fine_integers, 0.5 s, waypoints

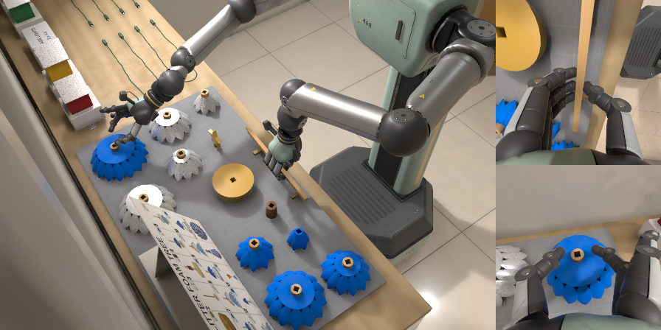R 855 -319 113, 86 -9 -50, -10 -99 0, 41, tips 0 -31 145, 23 95 135, 0 29 146, -23 98 133. L 504 54 78, 8 -8 -99, -100 -1 -8, 6, tips 0 15 144, 23 -9 146, 0 -9 146, -23 -9 146. Base. Camera 1007 752 1236, -30 -53 -80, -84 54 -5
85543,-31884,11272,26732,-1347,15390,4149,0,-3065,14454,2303,9548,13524,0,2853,14645,-2303,9788,13329,50449,5365,7829,-22214,22108,-1745,617,0,1455,14412,2303,-939,14639,0,-932,14633,-2303,-930,14617,0,0,0

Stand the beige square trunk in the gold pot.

85552,-31838,11276,26733,-1346,15379,4199,0,-3046,14442,2303,9949,13161,0,2889,14652,-2303,10251,12860,53509,4092,12017,-23778,23306,-6087,0,0,-659,13319,2303,185,14115,0,198,14109,-2303,274,14132,-5,15,2
